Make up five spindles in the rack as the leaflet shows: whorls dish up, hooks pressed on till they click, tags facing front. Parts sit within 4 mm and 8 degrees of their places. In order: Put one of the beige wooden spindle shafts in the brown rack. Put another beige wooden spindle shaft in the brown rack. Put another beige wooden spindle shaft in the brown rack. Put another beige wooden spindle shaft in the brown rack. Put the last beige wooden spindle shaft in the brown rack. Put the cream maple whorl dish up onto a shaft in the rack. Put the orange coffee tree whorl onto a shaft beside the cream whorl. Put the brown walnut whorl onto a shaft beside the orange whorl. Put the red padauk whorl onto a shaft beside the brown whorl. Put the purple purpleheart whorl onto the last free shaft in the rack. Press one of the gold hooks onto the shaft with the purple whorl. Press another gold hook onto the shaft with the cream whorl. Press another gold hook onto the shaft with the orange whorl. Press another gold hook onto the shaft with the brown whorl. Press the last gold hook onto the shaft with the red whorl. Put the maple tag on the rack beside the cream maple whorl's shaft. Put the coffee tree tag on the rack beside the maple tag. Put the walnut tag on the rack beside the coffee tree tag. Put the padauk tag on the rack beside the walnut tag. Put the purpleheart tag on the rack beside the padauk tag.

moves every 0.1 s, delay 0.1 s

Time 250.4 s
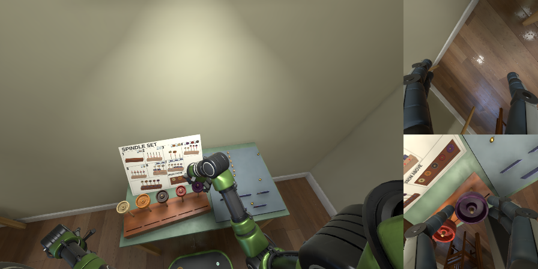C548 R494675330500600500593501462060t500461645i512538647m488539646e549657255 L350741285467591526566541438126t500575645i512426647m488426647e429656243 E491549

hold
hold
hold
hold
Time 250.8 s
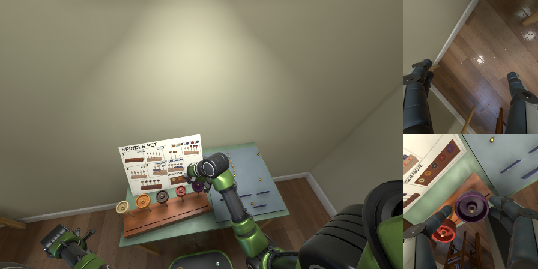C548 R494675330500600500593501462065t500458645i512541647m488541646e549657255 L350741285467591526566541438126t500575645i512426647m488426647e429656243 E491549

R501497500
R501494500
R501488500
R502484499
R501481499
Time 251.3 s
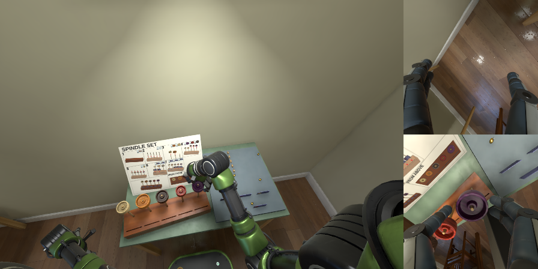C548 R494673331500600500593501462065t500458645i512541647m488541646e549657256 L350741285467591526566541438126t500575645i512426647m488426647e429656243 E491549

R501480499
R501483499
R501487499
hold
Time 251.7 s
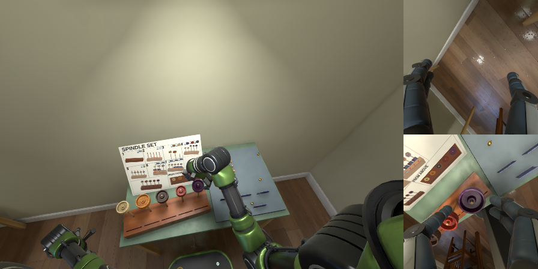C548 R494667331499600500593501462065t500458645i512541647m488541646e547656259 L350741285467591526566541438126t500575645i512426647m488426647e429656243 E491549

hold
R501499498
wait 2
R504501502t500503500i500497500m500497500
R508503505t500512500i500488500m500488500
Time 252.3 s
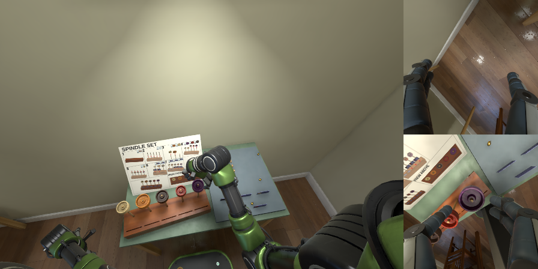C548 R494665330500600500593501462065t500458645i512541647m488541646e547656260 L350741285467591526566541438126t500575645i512426647m488426647e429656243 E491549

R517505511t500512500i500488500m500488500
R525507516t500512500i500488500m500488500
R533509520t500512500i500488500m500488500
R536512522t500502500i500499500m500499500
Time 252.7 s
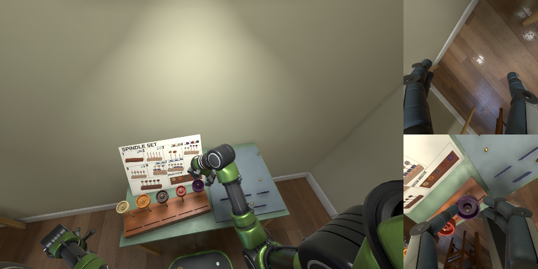C548 R500667334499600500593501462039t500471645i512528647m488528647e547656260 L350741285467591526566541438126t500575645i512426647m488426647e429656243 E491549

R535517523t500505499i500496499m500496499
R533522523t500504500i500495500m500495500
R528528522t500505499i500496499m500496499
R524533520t500502500i500498500m500498500
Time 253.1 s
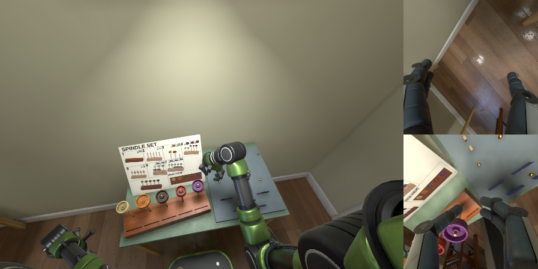C548 R512674342499600500593501462027t500478645i512522646m488522646e548656261 L350741285467591526566541438126t500575645i512426647m488426647e429656243 E491549

R521538518t500501500i500499500m500499500
R519541517t500505498i500496499m500496499
R517543515t500501500i500499500m500500501
R516543514t500504499i500497499m500497499
